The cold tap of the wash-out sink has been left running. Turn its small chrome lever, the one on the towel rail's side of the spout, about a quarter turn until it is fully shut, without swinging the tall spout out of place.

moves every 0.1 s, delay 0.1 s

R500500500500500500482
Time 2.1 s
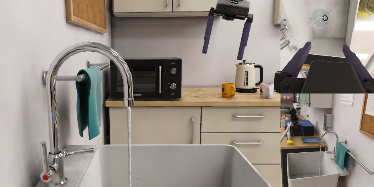C510 R553507432478596484597519484080e639456438

R496504500501497502500
R489509500503493505465
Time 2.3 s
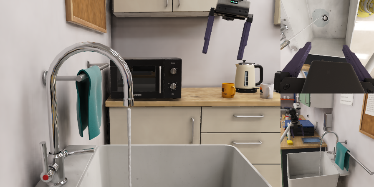C510 R552508432477596484597520486065e639456438

R481516500505489507500
R473524501507484510476
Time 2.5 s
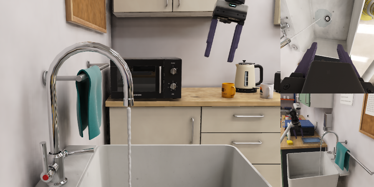C510 R549511432474595485596526494044e638456438

R466530501509481512500
R462532501511479512479
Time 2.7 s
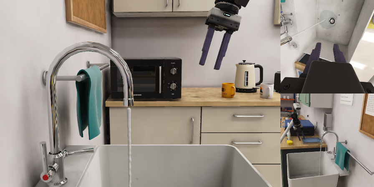C510 R541518433467594487594534510026e634457438

R460533502512479512500
R459534502512479512496
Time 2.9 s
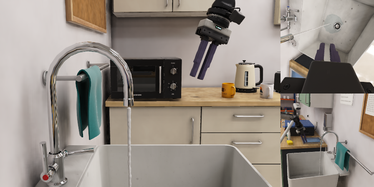C510 R532525433461592490587540529009e629458438

R459534502513478511500
R459534502514478509500
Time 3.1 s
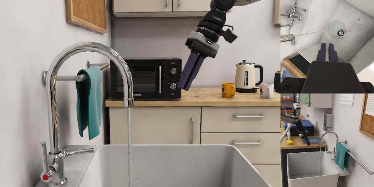C510 R523533434455589492577543547007e622460438

R459533502514479509500
R460533503514479509500
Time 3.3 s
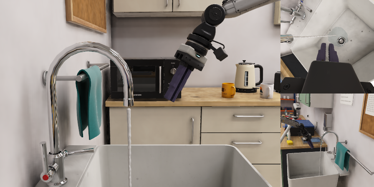C510 R514540434451587494566542563007e614463438

R460533503514479507500
R460533502515480506500
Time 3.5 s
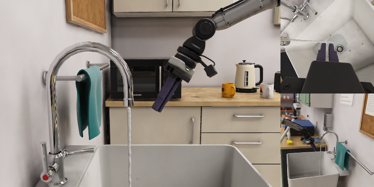C510 R506548435448585495552537577007e606467438

R460534501515480506500
R460534501515479505500
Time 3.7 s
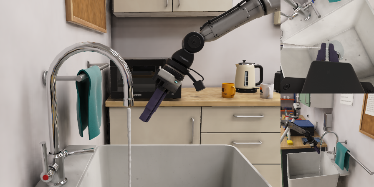C510 R497555435445583496538529588007e598472437

R460534501515480504500
R461534500514482504500
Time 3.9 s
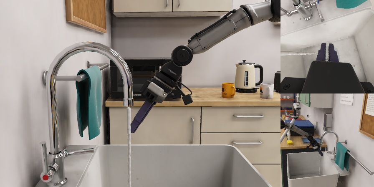C510 R488563435443582497523520595007e589478437

R463533499512484503500
R465531498510487502500
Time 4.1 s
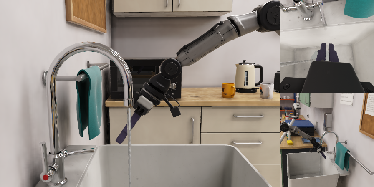C510 R480570435442581497510511599007e581485437

R470527498507490501500
R475523498504494501500
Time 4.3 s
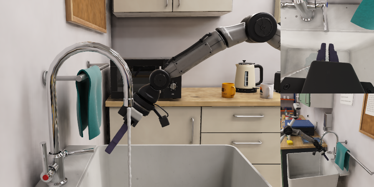C510 R473577434442581497502505600007e574492437

R481517498502497501500
R487511498
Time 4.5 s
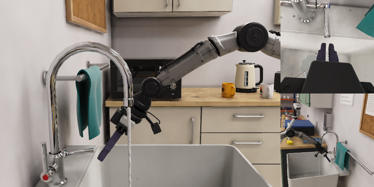C510 R468581434442581497500503600007e570497437

R493506499
hold
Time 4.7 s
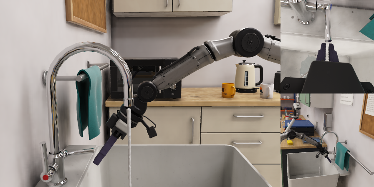C510 R467582434441581497499503600007e569499436

hold
hold
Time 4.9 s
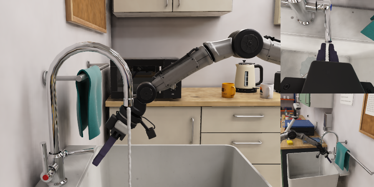C510 R467582434441581497499503600007e569499436

R499500500
R496496500
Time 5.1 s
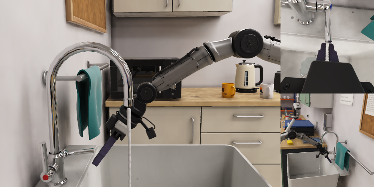C510 R466582434441581497500503600007e569499436

R493491501
R493486501500500501500
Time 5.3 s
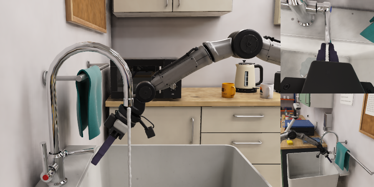C510 R465580434441581497500503600007e568499436

R495482500500500503500
R491473500500500505500
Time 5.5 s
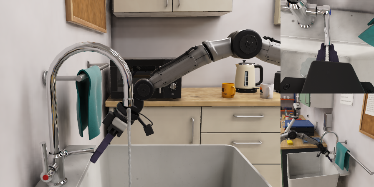C510 R465578434441580497499503600007e569499436

R487470500500500505500
R482470499500500506500
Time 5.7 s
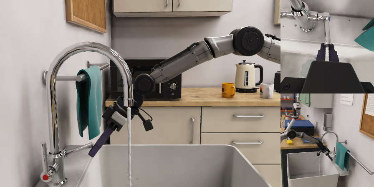C510 R463572434438579497499503600008e570497437

R480473498500500506500
R480480498500500505497
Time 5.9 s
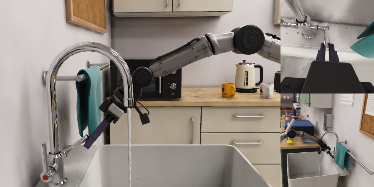C510 R459567434435576498499503600008e569497436

R480484498500500505500
R481488499500500506500
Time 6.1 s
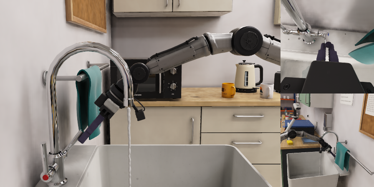C510 R455564433433574498499503600000e568498436

R481490500500500505508
R482493500500500505500
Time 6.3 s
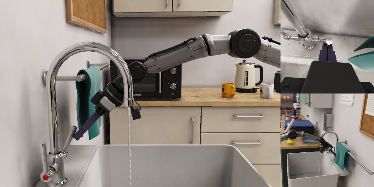C510 R452562433431572498499503600006e566500436

R485496500500500504500
R487497500
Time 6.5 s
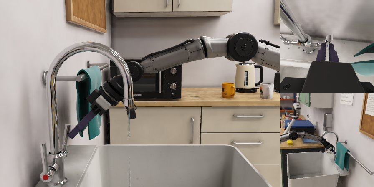C510 R449562434429571498499502600007e565502436

R490498500
R493499500
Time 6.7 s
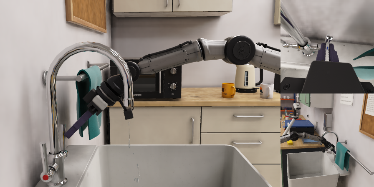C510 R448561434429571498499502600007e564504436

R494499500500500502500
hold
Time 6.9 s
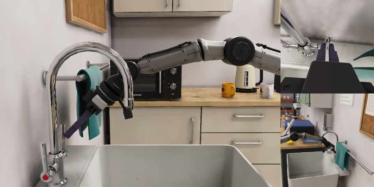C510 R448561434429571498499502600007e564504436

hold
R504497501
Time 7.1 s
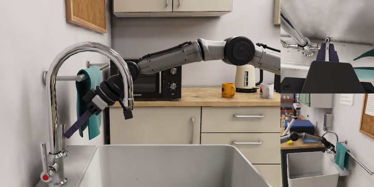C510 R448561434429571498499502600007e564504436

R516495502
R532494505
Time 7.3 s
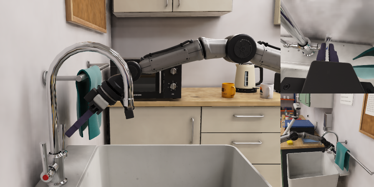C510 R451560434428569498499502600007e567500436

R542492508500500500533
R546487512
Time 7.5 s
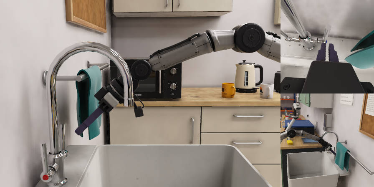C510 R460558436428569498499502600012e574491437

R547486516500500499540
R545485519500500499540
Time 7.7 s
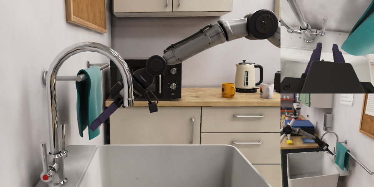C510 R470555439428569498499502600041e583483439

R542485519500500499539
R535486517
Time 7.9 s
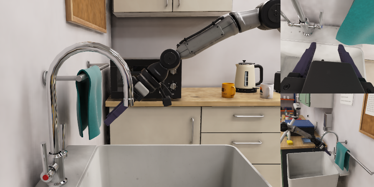C510 R480551443428569498499502600069e591478441

R527488514
R518492511
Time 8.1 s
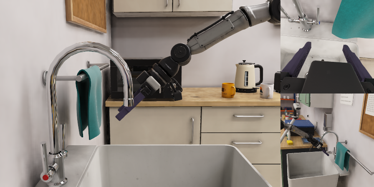C510 R486549446428569498499502600080e597475442

R512495507
R506498504
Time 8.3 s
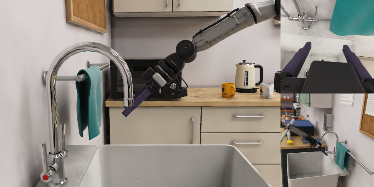C510 R489548448428570498499502600080e600473442

hold
hold
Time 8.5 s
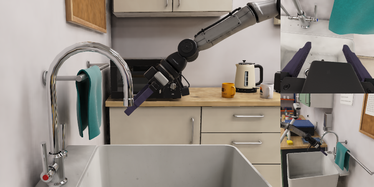C510 R489547448428570498499502600080e600473442

R500500500
hold
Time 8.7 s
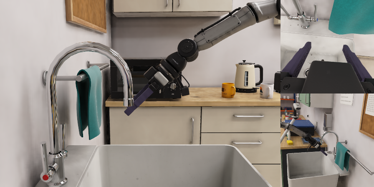C510 R489547448428570498499502600080e600473442

hold
hold
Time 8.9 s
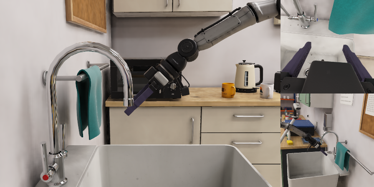C510 R489547448428570498499502600080e600473442

hold
hold
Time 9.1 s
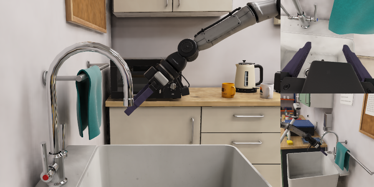C510 R489547448428570498499502600080e600473442

hold
hold
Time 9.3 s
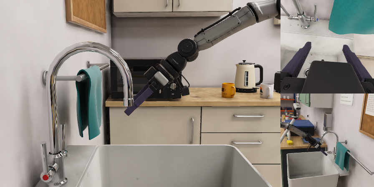C510 R489547448428570498499502600080e600473442

hold
hold
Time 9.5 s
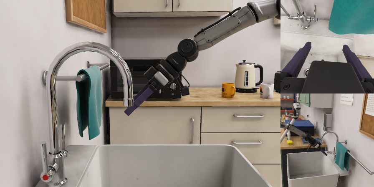C510 R489547448428570498499502600080e600473442

hold
hold
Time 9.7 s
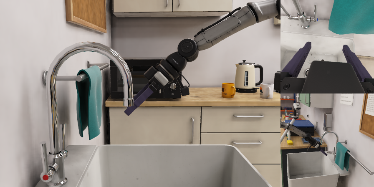C510 R489547448428570498499502600080e600473442

hold
hold
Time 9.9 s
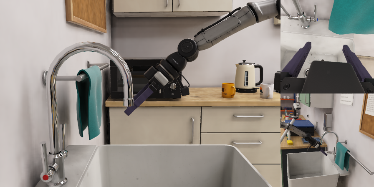C510 R489547448428570498499502600080e600473442

done
